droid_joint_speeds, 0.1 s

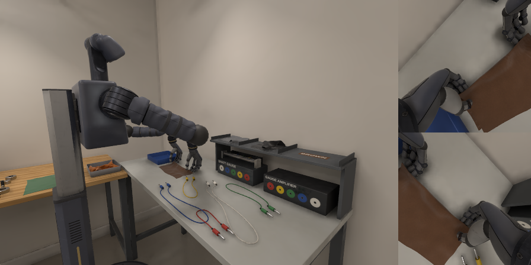R joints 63 19 -85 81 59 -73 57, 510 -18 27, -46 2 -89, 88 15 -46, 26, tips 15 26 124, 21 67 126, 4 67 126, -13 68 122, -28 70 109. L joints 44 36 -56 88 54 -81 30, 516 184 27, -47 1 -89, -87 20 46, 26, tips 15 -26 124, 21 -68 125, 4 -67 125, -13 -68 122, -28 -70 110. Torso joints 781. Base. Camera -144 -950 432, 61 77 -15, 78 -62 -2

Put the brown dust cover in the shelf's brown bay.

[0.23, 0.07, -0.07, 0.17, 0.13, 0.04, -0.02, 0.67, 0.001, -0.056, 0.000, 0.001, 0.047, -0.002, 0.000, 0.049, 0.000, 0.000, 0.049, 0.000, 0.000, 0.050, 0.000, 0.10, 0.08, 0.08, 0.15, 0.03, -0.07, 0.02, 0.73, 0.000, 0.000, 0.000, 0.000, 0.000, 0.000, 0.000, 0.000, 0.000, 0.000, 0.000, 0.000, 0.000, 0.000, 0.000, 0.002, 0.000, 0.000, 0.00]
